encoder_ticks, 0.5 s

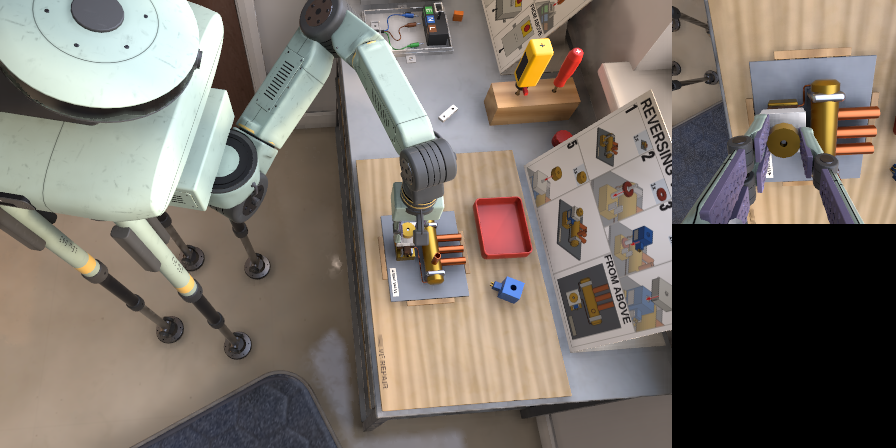R joints -68 115 67 122 57 94 18, 581 -14 102, 1 -1 -100, 98 19 1, 27. Torso joints 555. Base. Camera 510 -438 1053, -7 39 -92, 98 17 0
1277,3359,2807,3431,2693,3119,2257,27,555,0,0,2048

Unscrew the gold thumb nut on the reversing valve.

1277,3359,2807,3431,2693,3119,2257,42,555,0,0,2048
